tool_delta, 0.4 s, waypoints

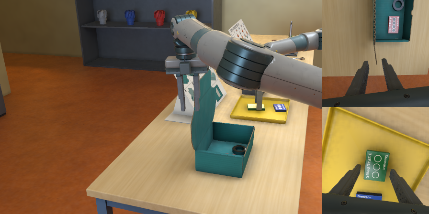R 440 701 1684, 1 100 0, 16 0 99, 76. L 72 464 1117, 5 100 -2, 97 -5 -22, 35. Base. Camera 1511, -2 38 92, 100 5 0

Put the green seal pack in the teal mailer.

R499502514500500500500 L500500500500500499500 B500500500
